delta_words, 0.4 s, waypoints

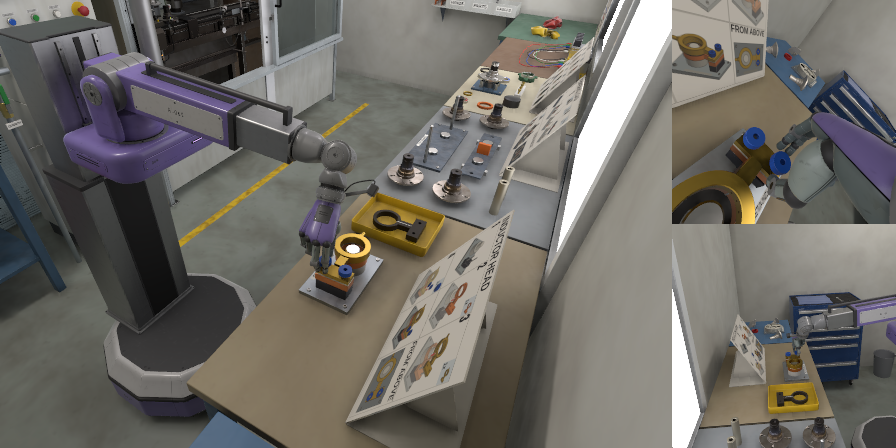R 3 640 670, 0 100 1, -33 1 -95, 37, tips 16 22 122, 24 74 123, 7 74 123, -8 30 71, -18 31 63. Camera 1594, 3 62 78, 100 -4 0

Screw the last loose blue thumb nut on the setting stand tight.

R left 1 up 1 away 1 ccw 54 open 1t500499500i500500500m500500500r499502506l500501506
